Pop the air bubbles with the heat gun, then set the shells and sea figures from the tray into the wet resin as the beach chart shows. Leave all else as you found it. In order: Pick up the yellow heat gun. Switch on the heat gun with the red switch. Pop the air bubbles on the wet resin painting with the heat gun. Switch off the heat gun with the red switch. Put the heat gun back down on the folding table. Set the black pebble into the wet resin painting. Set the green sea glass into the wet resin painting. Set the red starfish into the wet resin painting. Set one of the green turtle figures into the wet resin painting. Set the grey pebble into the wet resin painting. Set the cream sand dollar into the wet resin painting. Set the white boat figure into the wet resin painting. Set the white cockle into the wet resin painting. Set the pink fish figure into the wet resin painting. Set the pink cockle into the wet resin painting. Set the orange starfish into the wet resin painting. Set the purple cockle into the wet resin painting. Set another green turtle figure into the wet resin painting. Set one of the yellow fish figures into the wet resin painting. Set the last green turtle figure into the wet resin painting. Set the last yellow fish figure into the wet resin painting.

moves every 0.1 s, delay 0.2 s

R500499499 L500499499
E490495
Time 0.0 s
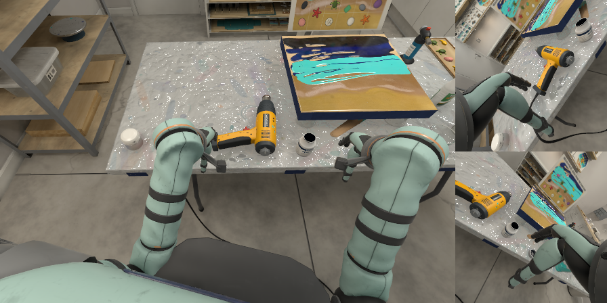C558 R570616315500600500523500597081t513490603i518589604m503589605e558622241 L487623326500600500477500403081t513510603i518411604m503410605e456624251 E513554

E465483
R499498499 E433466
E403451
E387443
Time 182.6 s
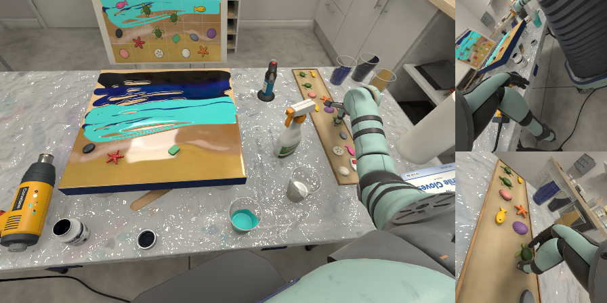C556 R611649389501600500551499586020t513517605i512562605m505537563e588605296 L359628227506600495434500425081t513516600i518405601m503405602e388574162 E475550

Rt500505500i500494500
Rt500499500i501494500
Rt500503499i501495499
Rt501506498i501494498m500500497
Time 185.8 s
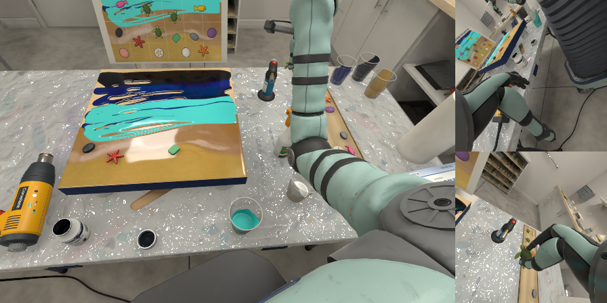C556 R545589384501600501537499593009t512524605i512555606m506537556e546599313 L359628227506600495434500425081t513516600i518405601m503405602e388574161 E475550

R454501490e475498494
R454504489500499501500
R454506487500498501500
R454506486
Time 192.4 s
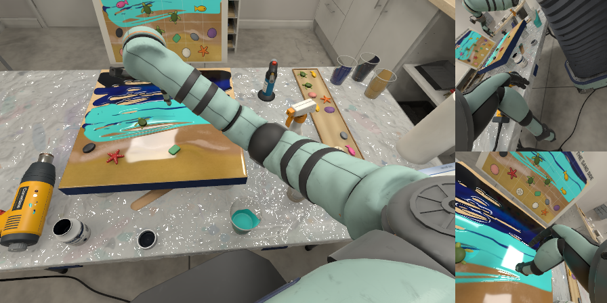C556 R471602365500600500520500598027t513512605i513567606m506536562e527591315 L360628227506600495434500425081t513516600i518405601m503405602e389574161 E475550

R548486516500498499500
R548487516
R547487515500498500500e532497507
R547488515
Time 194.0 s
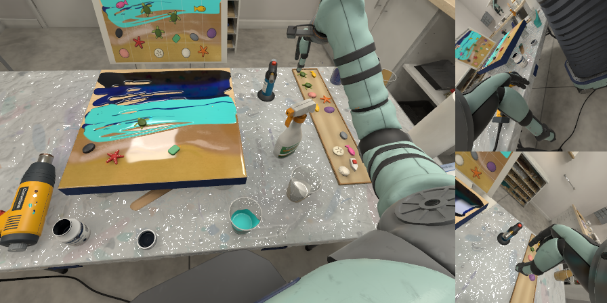C556 R560589385500600500509500600027t513512605i513567606m506537562e589588311 L359628227506600495434500425081t513516600i518405601m503405602e388574162 E475550

R552506497500498499500
R550510495
R548514493500499500500e515508480
R545519490
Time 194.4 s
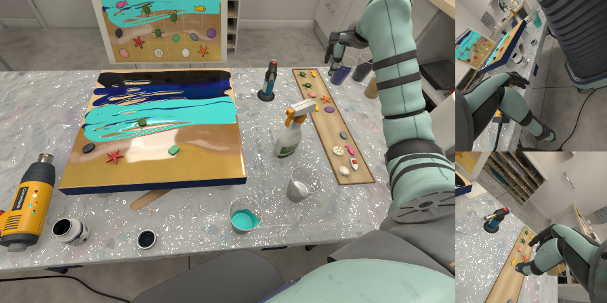C556 R580591385500600499506500600027t513512605i513567606m506536562e597588305 L359628227506600495434500425081t513516600i518405601m503405602e388574162 E475550

R543523488500499499500
R541526488
R538530488500499500500
R531535487500498500500
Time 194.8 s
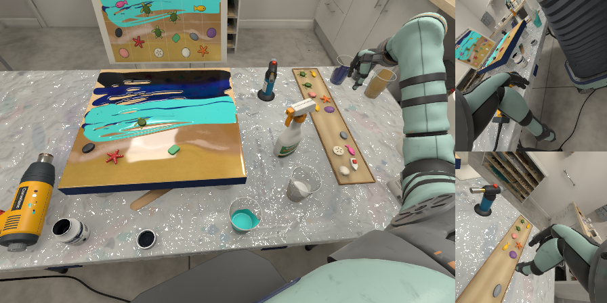C556 R602602380500600500505500600027t513512605i513567606m506536562e604593293 L359628227506600495434500425081t513516600i518405601m503405602e388574162 E475550

R522541486
R512545487
R506546488500499500500e489521482
R503542489
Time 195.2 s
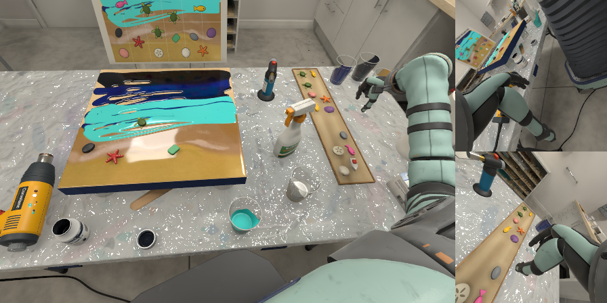C556 R612621375500600499503501600027t513512605i513567606m506537562e604599283 L359628227506600495434500425081t513516600i518405601m503405602e388574162 E475550

R501534491501499499500
R501525494
R501517497
R500509498
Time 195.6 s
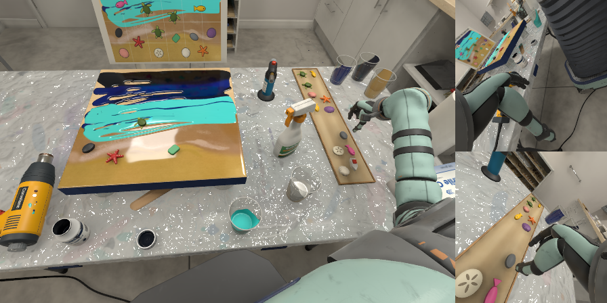C556 R613637371501600500501500600027t513512605i513567606m506536562e600606278 L359628227506600495434500425081t513516600i518405601m503405602e388574162 E475550

hold
hold
hold
hold
R500498500
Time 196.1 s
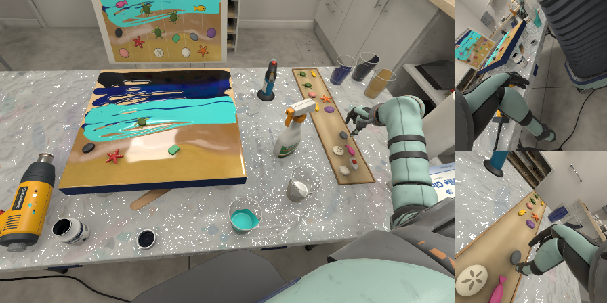C556 R613640371501600500501500600027t513512605i513567606m506536562e600606277 L359628227506600495434500425081t513516600i518405601m503405602e388574162 E475550

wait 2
R499500499500499499500t500499500
R499501499500498498500
R499503499500497497500
R499505499500496495500
R498507499500496494500
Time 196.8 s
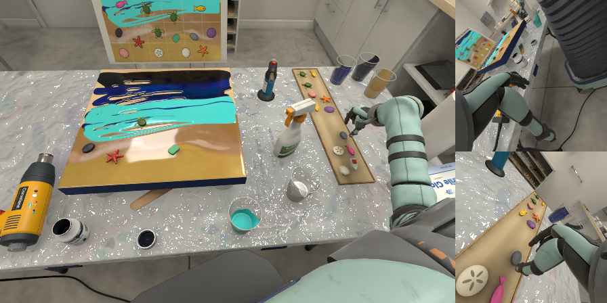C556 R612640371502600500500500600028t513511605i513567606m506536562e600607277 L359628227506600495434500425081t513516600i518405601m503405602e388574162 E475550

R498508499501495494500
R499509499501496495500
R500509499500498497500
R501507499500499498500
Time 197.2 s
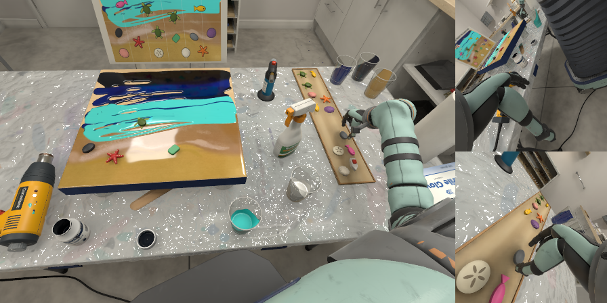C556 R612643371511599501493500600028t513511605i513567606m506536562e599607276 L359628227506600495434500425081t513516600i518405601m503405602e388574162 E475550

R500505500
R500504499
hold
R501500500
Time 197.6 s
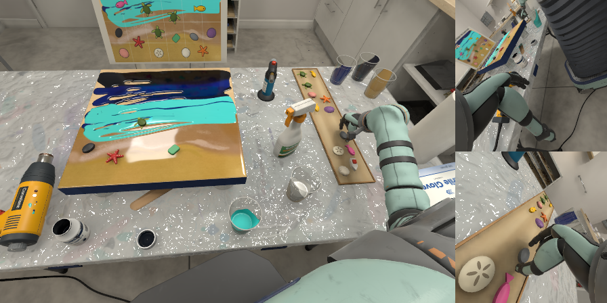C556 R611647371514599501491500600028t513511605i513567606m506536562e598608276 L359628227506600495434500425081t513516600i518405601m503405602e388574162 E475550

R501499500
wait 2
Rt500503500i500497500
Rt500505500i500495500
R501499499t500505500i500495500
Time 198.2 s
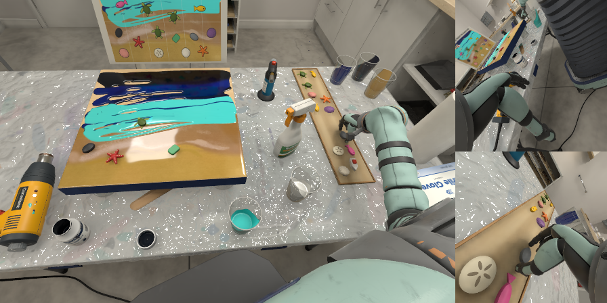C556 R612648371514599501491500600027t513511605i513566606m506536562e598608276 L359628227506600495434500425081t513516600i518405601m503405602e388574162 E475550

Rt500505500i500494500
R501499500t500505500i500494500
Rt500505500i500494500
Rt500501499i500497499
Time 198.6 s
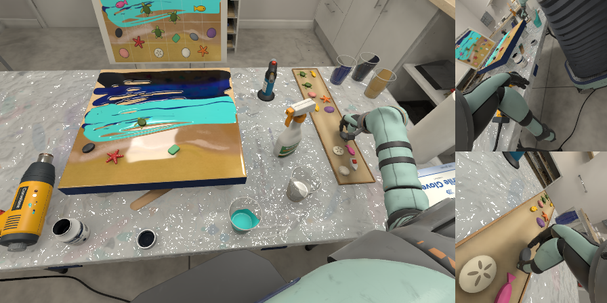C556 R612648371514599501491500600019t513517605i513560606m506536562e598608276 L359628227506600495434500425081t513516600i518405601m503405602e388574162 E475550

Rt500505498i501494498m500500499
Rt500506498m500500497
Rt500507499
Rm500500497
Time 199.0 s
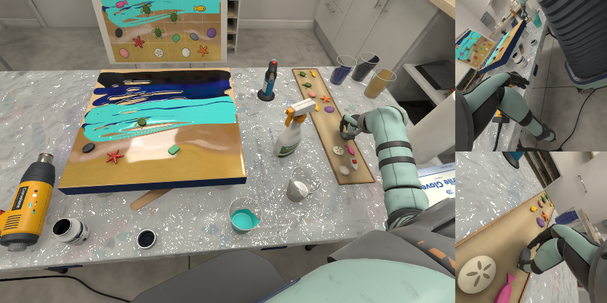C556 R612648371514599501491500600017t513517604i513558605m506537562e598608276 L359628227506600495434500425081t513516600i518405601m503405602e388574162 E475550

Rm500500497
hold
hold
R501496499i500494499m500500498
R501493499
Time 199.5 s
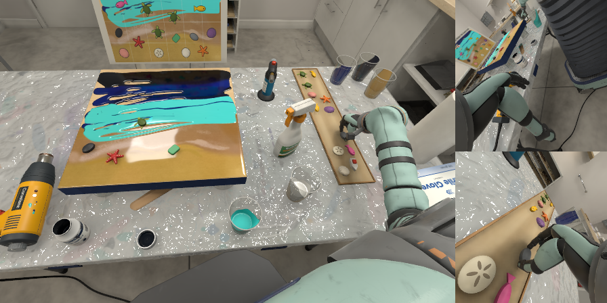C556 R612648371514599501491500600017t513518604i513558605m506537557e598608276 L359628227506600495434500425081t513516600i518405601m503405602e388574162 E475550

R501491499
R501488499
R501478499501497500500
R500467500502494501500
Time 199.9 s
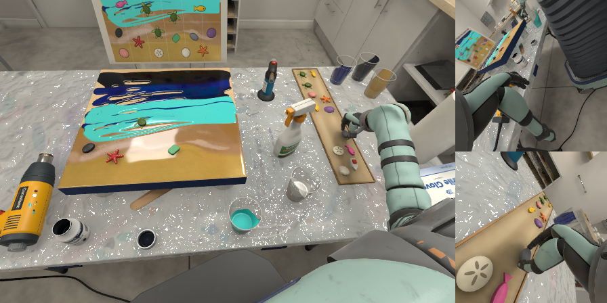C556 R612645371514599501491500600016t513518604i512558605m506537556e599607276 L359628227506600495434500425081t513516600i518405601m503405602e388574162 E475550

R501458500502491501500e512488503
R501452501502488501500
R499449502503486501500
R495449502504485502500
